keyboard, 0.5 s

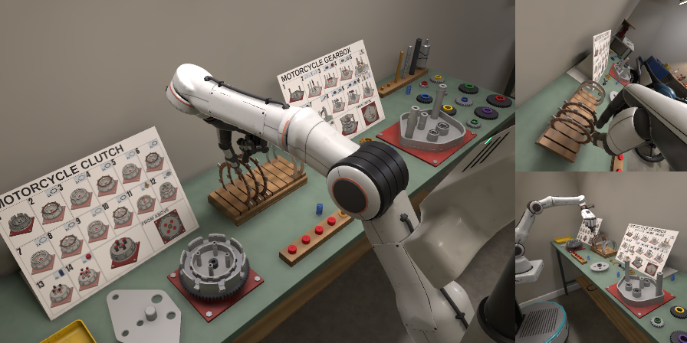R -49 689 910, 0 100 0, 76 0 65, 1, tips 21 50 177, 23 83 178, 9 62 105, -14 57 94, -31 56 85. Base. Camera 1727, -1 63 78, 100 1 0

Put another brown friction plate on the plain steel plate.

> a2 f33 w11 i3 q1 l3 x1
